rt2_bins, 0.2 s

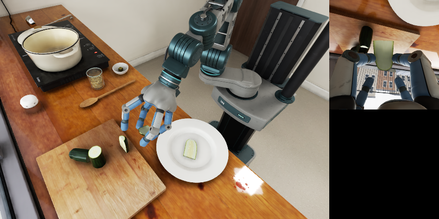R 651 -1 179, 63 7 -77, 39 83 39, 70, tips 0 -38 157, 37 0 158, 0 51 158, -51 0 158. Camera 820 282 646, -44 -49 -75, -77 64 4

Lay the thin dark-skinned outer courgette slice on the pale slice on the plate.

0 102 148 118 119 157 147 147 128 128 128 128 128 128 128 128 128 128 128 128
